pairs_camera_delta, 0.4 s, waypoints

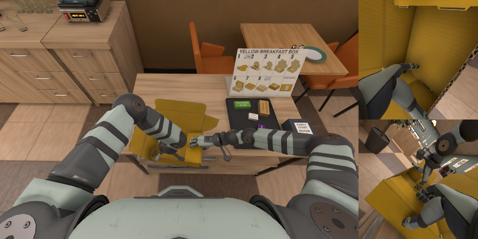R 98 145 771, -25 45 86, -96 -24 -16, 59, tips 13 3 105, 18 76 105, 3 75 105, -11 76 103. L -107 175 792, -49 67 55, -4 62 -79, 81, tips -2 26 93, 32 -98 99, 24 -116 95, -11 -116 86. Base. Head 0 60. Camera 1553, 0 -50 -86

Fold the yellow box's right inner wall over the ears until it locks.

R: position x=-3 y=+3 z=+11 rotation rx=-1.9 ry=+9.9 rz=-5.8 grip=+1 thumb thumb_x=+0 thumb_y=+0 thumb_z=+0 index index_x=+0 index_y=-1 index_z=+0 middle middle_x=+1 middle_y=+0 middle_z=+0 ring ring_x=+0 ring_y=+0 ring_z=+0 | L: position x=-3 y=+7 z=+9 rotation rx=+0.2 ry=+0.2 rz=+0.7 grip=-1 thumb thumb_x=+7 thumb_y=-2 thumb_z=+3 index index_x=+0 index_y=+0 index_z=+0 middle middle_x=-2 middle_y=+9 middle_z=+7 ring ring_x=+9 ring_y=-2 ring_z=-3 | base forward=+0 left=+0 turn_left=+0.0
